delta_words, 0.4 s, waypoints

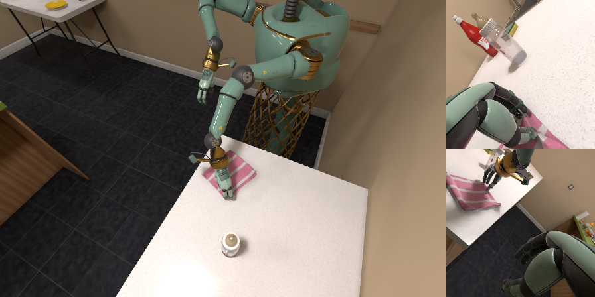R -66 581 661, 0 100 0, -51 0 -86, 36, tips 13 15 104, 18 64 105, 3 64 105. L -1 691 298, -1 100 2, -46 -2 89, 24, tips 13 -21 105, 18 -58 105, 4 -58 105. Camera 714, 0 82 57, 100 0 0

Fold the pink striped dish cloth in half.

R right 0 open 1t499499500i500500500m500500500 L down 9 tipaway 0 close 1t500500500i500500500m500500500
